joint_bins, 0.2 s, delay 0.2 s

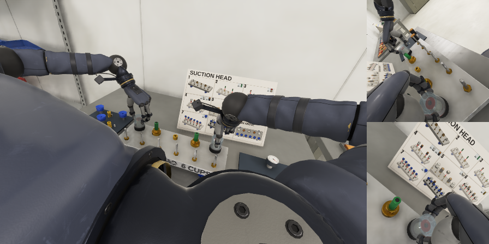R joints 102 55 -114 121 52 -60 76, 520 -197 105, 0 0 -100, 100 7 0, 35, tips 15 21 124, 24 71 126, 5 71 125, -10 43 56, -22 42 51. L joints 86 43 -91 87 120 -67 -64, 526 133 105, 0 0 -100, 18 98 0, 35, tips 16 -21 124, 24 -71 126, 6 -71 125, -10 -43 56, -22 -42 51. Torso joints 705. Base. Camera 20 -189 489, 81 21 -55, 30 -95 8

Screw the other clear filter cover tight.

119 100 140 105 157 73 204 54 128 128 128 128 128 128 128 128 128 128 128 128 128 128 128 135 99 117 98 126 80 53 54 128 128 128 128 128 128 128 128 128 128 128 128 128 128 128 128 128 128 128
